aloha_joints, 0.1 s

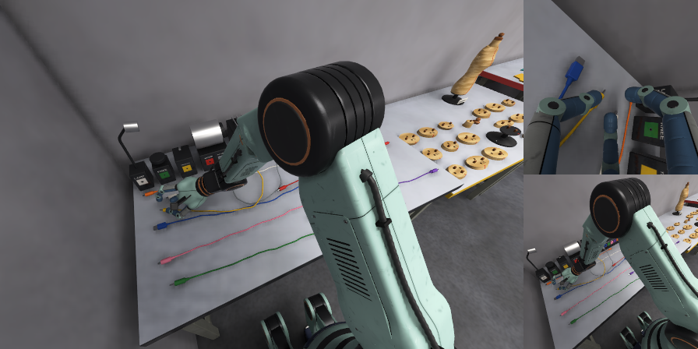R joints -16 26 111 -78 -40 98, 494 322 57, 32 77 -55, 91 -8 42, 31, tips 0 -21 147, 25 14 147, -18 10 146. Torso joints 165. Base. Camera 54 181 593, 62 -24 -75, -37 -93 0
[-0.279, 0.455, 1.942, -1.369, -0.697, 1.702, 0.22, 0.000, -0.021, 0.147, 0.025, 0.014, 0.147, -0.018, 0.010, 0.146, 0.165, 0.000, 0.000, 0.000]

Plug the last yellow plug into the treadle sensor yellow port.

[-0.286, 0.499, 1.918, -1.371, -0.713, 1.681, 0.22, 0.000, -0.021, 0.147, 0.025, 0.014, 0.147, -0.019, 0.011, 0.147, 0.165, 0.000, 0.000, 0.000]
